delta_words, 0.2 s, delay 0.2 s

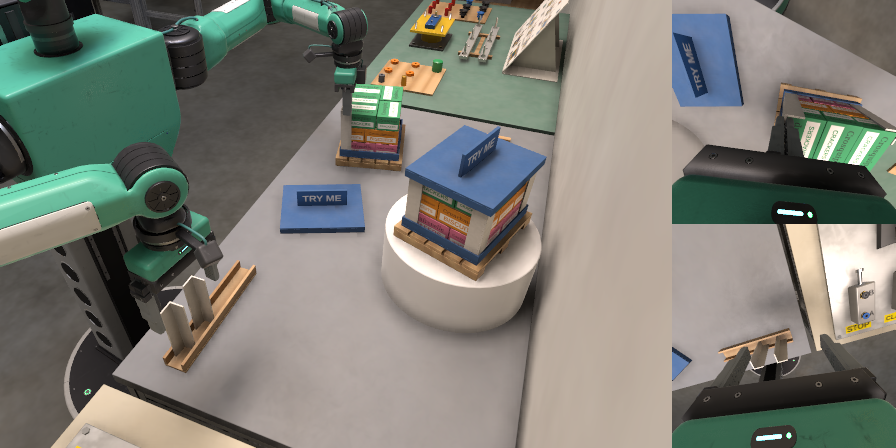R -217 553 471, 0 100 0, -50 0 -87, 103. L 30 610 1140, 2 100 0, 15 0 99, 2. Base. Camera 778, 0 66 75, 100 0 0

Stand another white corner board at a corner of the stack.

R right 0 L right 2 tipleft 1 open 20 B500500500
